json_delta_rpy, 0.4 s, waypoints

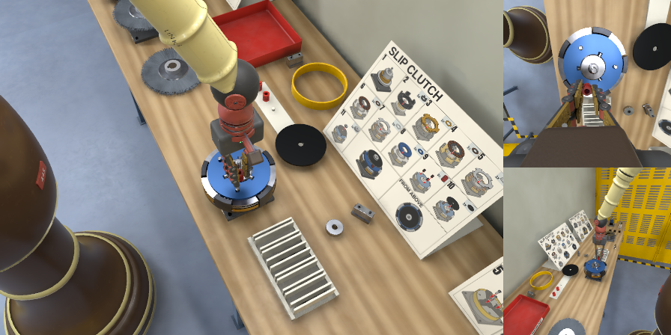R 632 -35 157, 0 0 -100, 93 36 0, 18. Base. Camera 609 -535 962, 5 53 -84, 99 -10 0

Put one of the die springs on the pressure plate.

{"arm": {"position": {"x": -4.6, "y": -8.5, "z": -5.9}, "rotation": {"roll": -0.3, "pitch": 0.0, "yaw": 0.0}, "grip": 0.10}, "base": {"forward": 0.1, "left": 0.0, "turn_left": 0.0}}
